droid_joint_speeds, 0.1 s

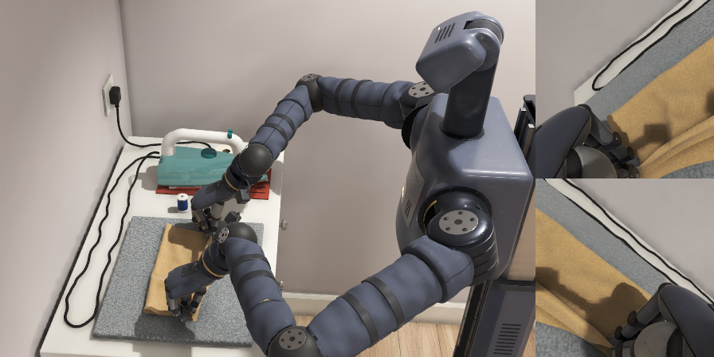R joints 70 42 -85 113 38 -77 76, 540 -131 837, 0 0 -100, 100 -1 0, 0, tips 14 39 126, 23 48 125, 4 50 126, -12 47 122, -27 49 109. L joints 73 38 -88 109 39 -76 77, 553 112 836, 0 0 -100, -100 0 0, 0, tips 15 -37 125, 22 -49 125, 3 -48 125, -12 -46 122, -28 -49 109. Torso joints 632. Camera 358 1128 1889, 3 -81 -58, -100 -6 3

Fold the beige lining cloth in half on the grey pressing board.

[0.01, 0.00, 0.01, 0.00, 0.02, -0.01, -0.01, 1.00, -0.006, -0.047, 0.020, -0.001, 0.033, 0.022, -0.009, 0.023, 0.004, 0.000, 0.010, 0.000, 0.000, 0.000, 0.000, 0.01, 0.00, 0.01, 0.00, 0.02, -0.01, -0.01, 0.99, 0.001, 0.036, 0.020, 0.002, -0.040, 0.018, 0.004, -0.027, 0.001, 0.000, -0.020, 0.000, 0.000, -0.020, 0.000, 0.000]
